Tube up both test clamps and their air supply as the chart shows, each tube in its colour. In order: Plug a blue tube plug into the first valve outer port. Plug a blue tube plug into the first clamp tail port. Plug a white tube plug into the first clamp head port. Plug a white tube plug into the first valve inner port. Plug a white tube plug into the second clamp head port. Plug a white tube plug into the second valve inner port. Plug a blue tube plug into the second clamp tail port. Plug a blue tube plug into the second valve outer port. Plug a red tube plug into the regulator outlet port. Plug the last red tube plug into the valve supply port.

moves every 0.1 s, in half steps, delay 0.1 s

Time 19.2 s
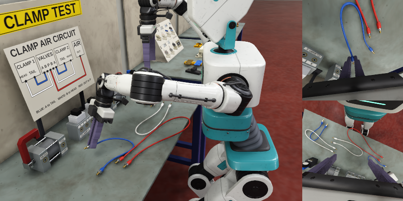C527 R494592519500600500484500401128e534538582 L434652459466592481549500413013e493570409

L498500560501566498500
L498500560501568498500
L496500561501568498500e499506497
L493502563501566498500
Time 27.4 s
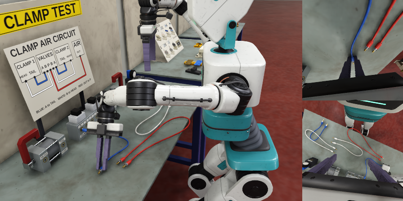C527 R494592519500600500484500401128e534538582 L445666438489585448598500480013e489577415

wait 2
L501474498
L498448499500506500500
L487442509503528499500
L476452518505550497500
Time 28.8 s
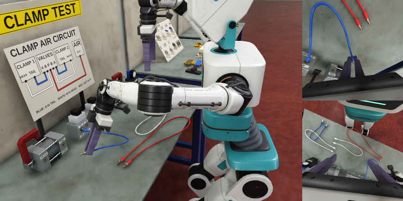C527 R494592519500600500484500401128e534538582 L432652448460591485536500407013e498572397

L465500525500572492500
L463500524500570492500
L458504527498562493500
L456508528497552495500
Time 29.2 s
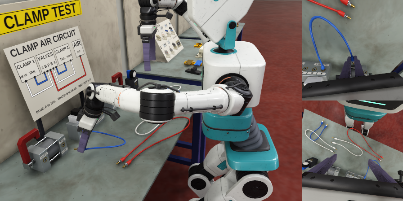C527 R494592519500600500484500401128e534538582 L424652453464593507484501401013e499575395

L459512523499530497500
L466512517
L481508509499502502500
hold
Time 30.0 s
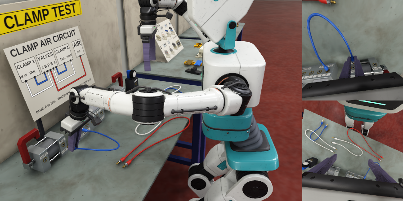C527 R494592519500600500484500401128e534538582 L414655458469594514460500408013e493580402

L485502514e491494522
L483502514e491496522
L484498510
L490500505
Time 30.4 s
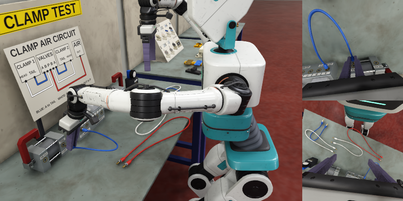C527 R494592519500600500484500401128e534538582 L412655461469594514460500408013e491580406

L490500505
L488500505
L487500507
L483500507
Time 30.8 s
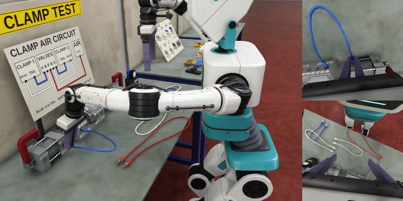C527 R494592519500600500484500401128e534538582 L409655462469594514460500408013e490581409

L479502508
L479502508
L474502511
hold
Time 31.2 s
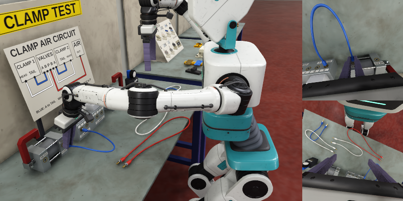C527 R495592519500600500484500401128e534538582 L408655463471595513460501408013e489582412

L479502508
hold
hold
L493500502
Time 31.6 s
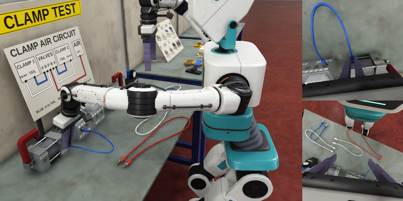C527 R495592519500600500484500401128e534538582 L407655463471595513460500408013e488582414

L503500497
L505500497
hold
hold
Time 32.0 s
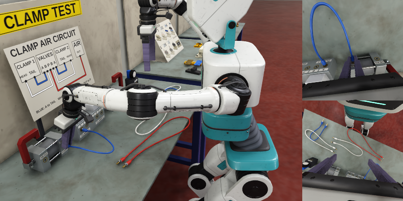C527 R494592519500600500484500401128e534538582 L407655463468594514460500408013e489582411

L503500497501500498517
R501500498 L501500498
R500500500 L500500500498500499500
hold
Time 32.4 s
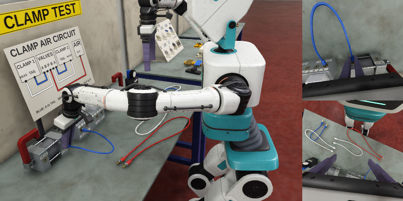C527 R494592519500600500484500401128e534538582 L407655463469594514460501408023e489582411

hold
hold
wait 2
R504508526499500502460 L510474495
R508518557501500504460 L522448496500502500500
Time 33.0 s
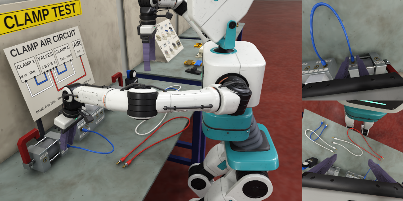C527 R494592520500600500484500401128e534538582 L407655463469594514460500408030e489582411

R513526588502500507460 L547444523502514501500e519464472
R513532607502500507460 L572460552502524501500
R513534615502500507460e555536592 L582478572499532502500
R514536615502500507460e561542588 L583490582500536500500
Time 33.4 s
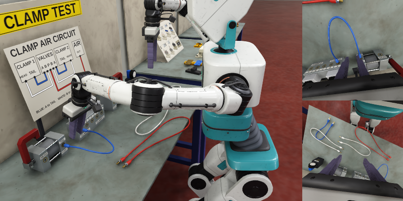C527 R496599540495600500484500401088e541543598 L419644470469593518449500414030e493575406

R514534615502500507460e562548582 L584500587502538501500
R514534615504500508460e564556576 L586502587504538501500
R513534615504500508460e565560566 L586504587504538501500
R514536615502500507480e570566559 L586506587502536501500
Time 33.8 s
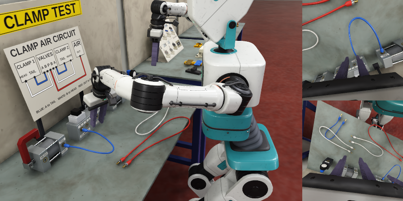C527 R499607568488599501484499401048e558557620 L439644491475593528425500434030e493573407

R514536615502500507500 L583508589502536501500
R514534615503500509500 L583508589503538499500
R513534615504500508500 L582508586504538499500e486500546
R513534613504502508500 L582508586504536501500
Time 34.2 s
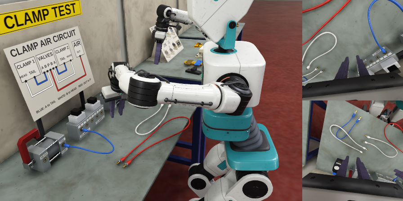C527 R502614590482598502484499401030e570570629 L455645508482592534411500454030e490573413

R513532607504502508500 L584508587504536501500
R511528593503500505500 L583508589503538499500
R507520571503500505500 L583510589503538499500e488510567
R505514550 L582510586504536499500e491508569
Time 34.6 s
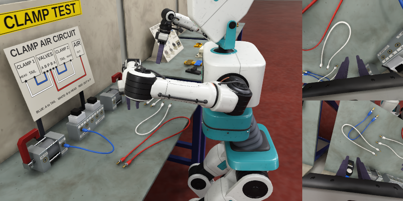C527 R505621612477597503484499401030e583585633 L473647527493591540402500481030e487574425

R502506526 L582508586504536499500e494512574
L582508586504538499500
L582512586504538499500
L580512586504536501500
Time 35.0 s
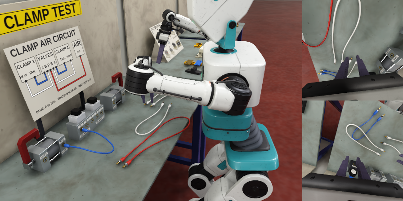C527 R505622616476597504484500401030e586588633 L491650546505591542400501509030e486577441

L574512579504532501500e512520581
L565516566503528499500e515518567
L541524542503518499500e510520543
L517528520e504522522
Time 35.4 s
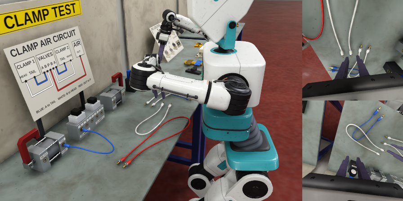C527 R505622616476597504484500401030e586588633 L506653562515590541405501532030e488582459

L505518506502502501500
hold
hold
hold
L501512498503500499500
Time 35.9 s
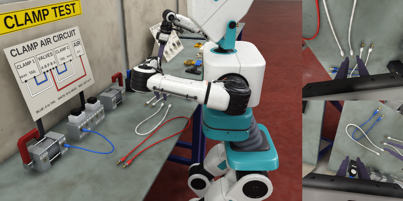C527 R505622616476597504484500401030e586588633 L507656564515589542406500534030e488585462

L501524498
L501536498504500499500
L500542500505502497500
L503534499505502497500
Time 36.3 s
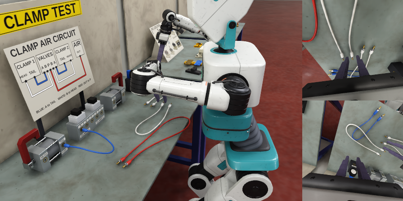C527 R505622616476597504484500401030e586588633 L508661564516589544406500534030e488588461

L501522498
L500510500
hold
hold
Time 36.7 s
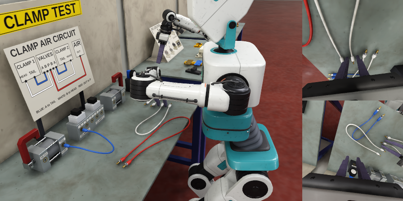C527 R505622616476597504484500401030e586588633 L508666563517587546406500535030e487592459

L500504500500500500470
hold
hold
hold
hold
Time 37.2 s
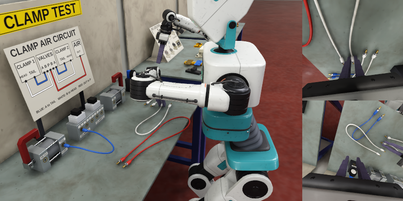C527 R505622616476597504484500401030e586588633 L508666563517587546406500535013e487592459

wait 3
L500478500e501480503
L497450497500498500500
L486428483500494500500
L472426462498488499500
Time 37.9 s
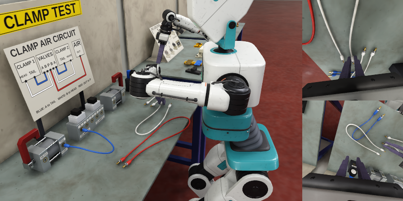C527 R505622616476597504484500401030e586588633 L507661563517587546406500534013e487588459

L452444437498480499500
L439466418497472501500e493462416
L432482410496470501500e497468409
L432488408496470499500e502476413
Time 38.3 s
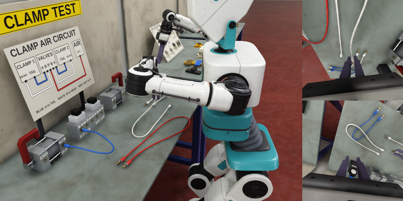C527 R505622616476597504484500401030e586588633 L498649550509588547402500520013e485580444

L432494408496470499500e506484414
L432496408496470501500e511488418
L430496409496470501500e515488423
L430498409494470498500
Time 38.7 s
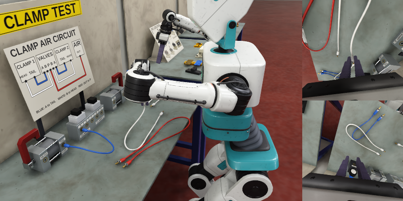C527 R505622616476597504484500401030e586588633 L483646530498589546400500497013e487576425

L432498408496470499500
L432500408496470499500
L432500408496470499500e525498439
L430500409496468499500
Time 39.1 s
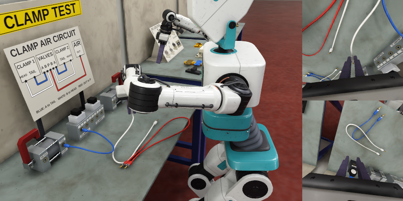C527 R505622616476597504484500401030e586588633 L469646510489590543403501474013e491576408

L430500407496468501500
L430500407496470501500
L430500407496470499500e522504463
L432502408497470497500e520500470
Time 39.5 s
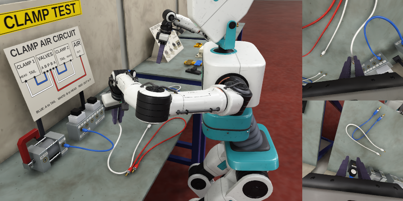C527 R505622616476597504484500401030e586588633 L453646490480591537412500452013e497577396

L430500409496468499500
L430502409496468499500
L430502407496470499500
L430502409496470499500e510502486
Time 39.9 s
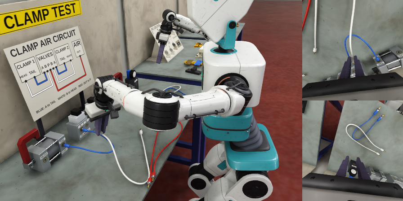C527 R505622616476597504484500401030e586588633 L439646469474592530426501433013e501578390

L430504409496468499500e504502495
L427504410496470499500e497506501
L427506412498470499500e494504506
L427510417498470499500
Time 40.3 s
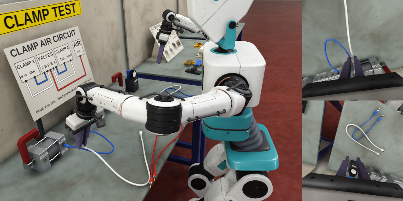C527 R505622616476597504484500401030e586588633 L423647449470593522443501418013e502579388

L430518434498476499500
L438528458498482499500
L452532485
L470528503
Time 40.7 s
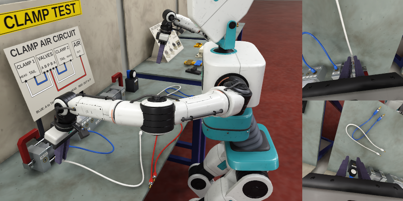C527 R505622616476597504484500401030e586588633 L408651435468594516459501409013e498582393

L485516508
hold
L499500502
hold
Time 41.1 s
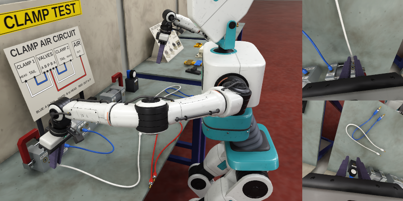C527 R505622616476597504484500401030e586588633 L404655435468593515460500409013e495584397

L499500502
L491500510
L481502519498498499500
L481502519
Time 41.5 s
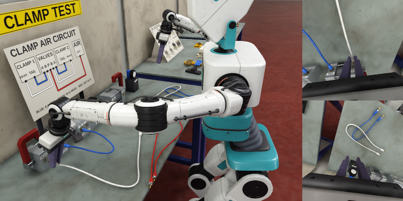C527 R505622616476597504484500401030e586588633 L403655436468594515459500409013e495585398

L486498512
L488498505
L490500505
L490502505
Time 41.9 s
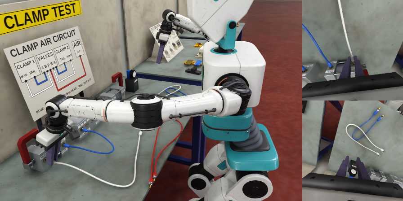C527 R505622616476597504484500401030e586588633 L400655439468594514460500408013e492585403

L487500507
L485500508
L482500509
L478500510
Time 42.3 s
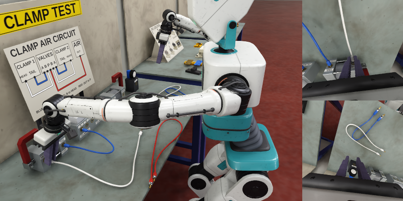C527 R505622616476597504484500401030e586588633 L398655440468594513460500408013e490586407

L476500511
L476500509
hold
hold
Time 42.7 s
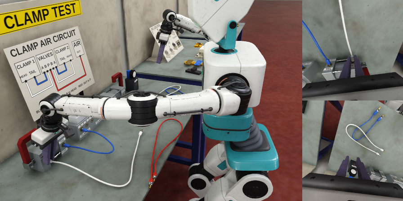C527 R505622616476597504484500401030e586588633 L396655440470595513460500408013e488587411

L483500507
hold
hold
L495500503
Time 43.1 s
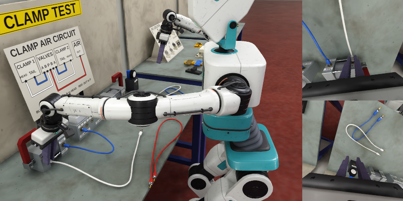C527 R505622616476597504484500401030e586588633 L396655440470595513460500408013e488587411

L504500499e511486472
L505500497
hold
hold
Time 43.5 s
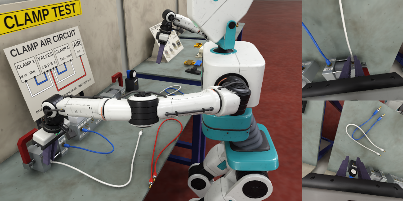C527 R505622616476597504483500401030e586588633 L396655440467593514460499408013e490585408

L505498497
R501500498 L505498497501500498517
hold
R502500501 L503498499
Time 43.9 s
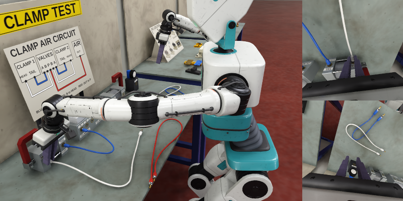C527 R505622616476597504484500401030e586588633 L396655440467593514460500408013e490586408

hold
L503498499
hold
hold
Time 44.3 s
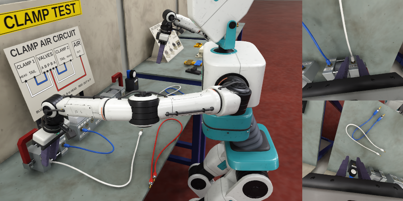C527 R505622616476597504484500401030e586588633 L397655440468594514460500408030e490586408

hold
hold
L509476497500500500494
L523450494500504500500
L554446500498518499500
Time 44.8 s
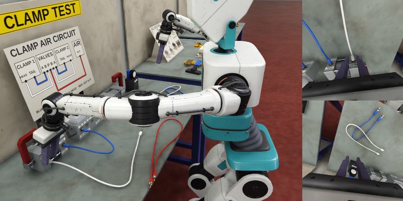C527 R505622616476597504484500401030e586588633 L398652440468594514460500408030e490585407

L588460513497532495500
L606478522498544493500e544482434
L613494527498550493500e541490442
L614504529496552492500e536496452
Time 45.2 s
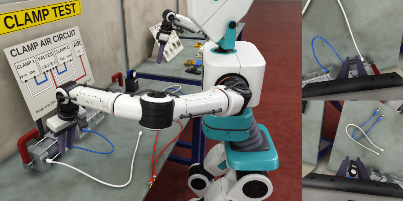C527 R505622616476597504484500401030e586588633 L417644443474595520438499422024e498579394

L614508529494552492500e531502461
L614510531494552494500e527504468
L616510532495552494500e525504472
L614512531495552494500e522502477
